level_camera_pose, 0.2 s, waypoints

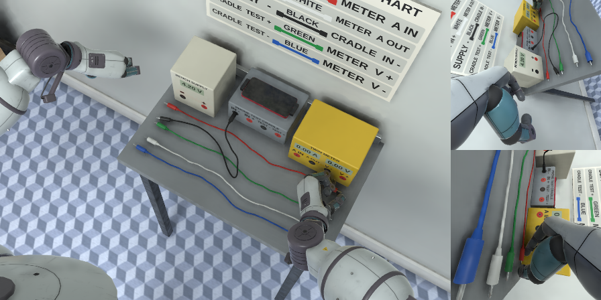R 287 1269 464, 73 58 36, -41 -5 91, 12, tips 21 35 153, 23 81 155, 9 54 93. L -285 1150 756, 0 87 50, -100 0 -1, 19, tips 24 -30 133, 26 -85 135, 9 -54 93. Base. Camera 1290, 0 91 42, 100 0 0
R572817366573558536459495591012t500500500i500500500m500500500 L429787439500587550400500499019t500500500i500500500m500500500 B500500500

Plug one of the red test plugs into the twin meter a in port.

R571818365576557531466495594012m500499499
